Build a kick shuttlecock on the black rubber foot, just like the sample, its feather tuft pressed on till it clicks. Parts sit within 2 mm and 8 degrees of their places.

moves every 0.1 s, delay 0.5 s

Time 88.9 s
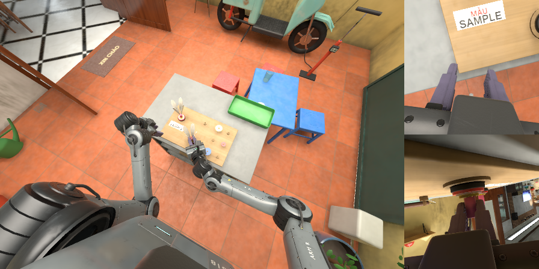C569 R482676312471546584405499468015e574626226 L437668318525594523565501424042e443647225

hold
R500501500
R500501500
hold
R500501500
hold
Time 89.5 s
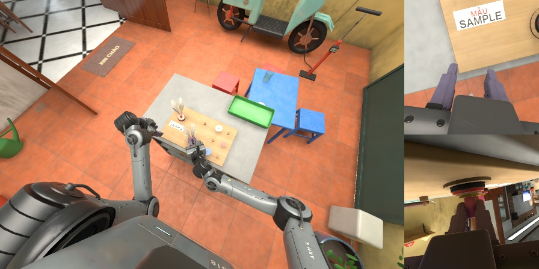C569 R482677312471546584405499468015e574626225 L437668318525594523565501424042e443647225

hold
R500501500500500500521
hold
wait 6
R501499498
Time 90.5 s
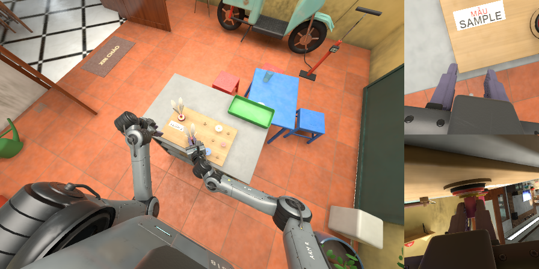C569 R482677312471545584405499468015e574626225 L437668318525594523565501424042e443647225

R502497495
R503494492
R503493490
R504492488500500500506
R505490486
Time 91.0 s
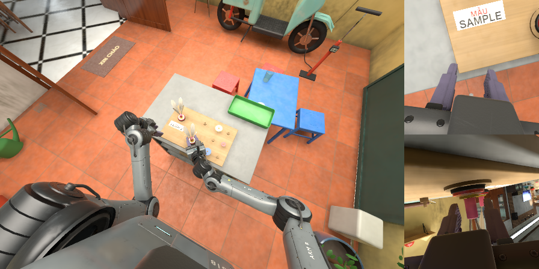C569 R482677312471546584405499468036e574626225 L437668318525594523565501424042e443647225

R506490484500500500517
R506489483
R506488483500500500519
R505488484
